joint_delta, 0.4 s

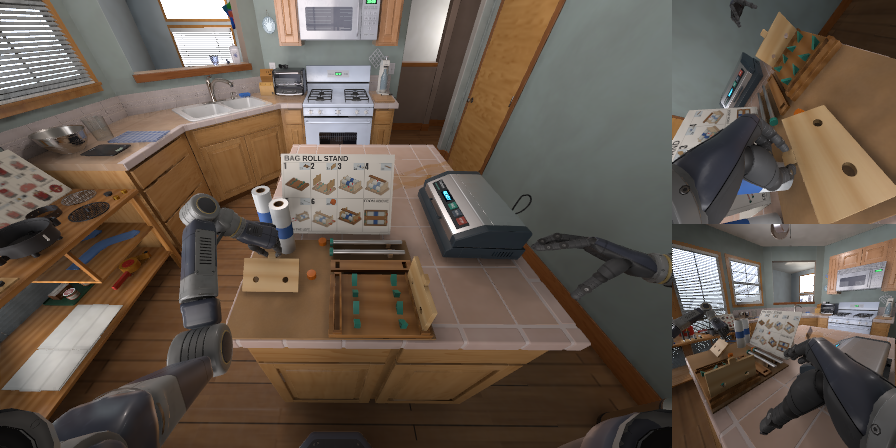R joints 74 71 -51 31 122 -110 -51, 429 -500 1123, -2 77 -64, 84 36 41, 96, tips 15 -12 123, 20 103 125, 4 106 125, -13 106 122, -29 104 102. L joints 14 46 0 70 44 -106 -94, 574 196 1008, 28 -5 -96, 2 100 -4, 10, tips 14 -28 124, 15 -62 125, 7 -45 63, -10 -42 57, -22 -42 51. Torso joints 664. Base. Head 0 41. Camera 118 -2 1533, 75 0 -66, 0 -100 0

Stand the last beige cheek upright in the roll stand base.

R501500500503500501502500t500501500i500503499m500500500r500500500l500500500 L562513408551593404644490t502484495i502516495m500500499r500499499l500500500 B500500500 E500500
